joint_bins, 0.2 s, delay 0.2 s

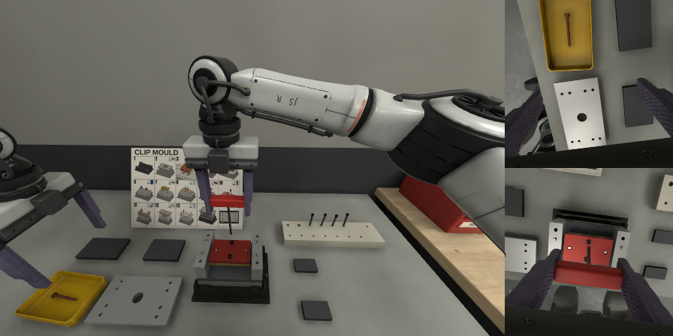R joints 107 1 -85 74 -75 100 -102, 442 51 250, 0 0 -100, -5 -100 0, 75. L joints 107 77 -96 109 -83 99 -60, 396 399 175, 0 0 -100, 100 -3 0, 128. Torso joints 393. Base. Camera 160 -1 526, 86 -1 -51, -1 -100 0

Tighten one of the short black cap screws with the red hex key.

123 129 125 133 124 123 128 130 128 128 128 128 128 128 128 255 128 128 128 128
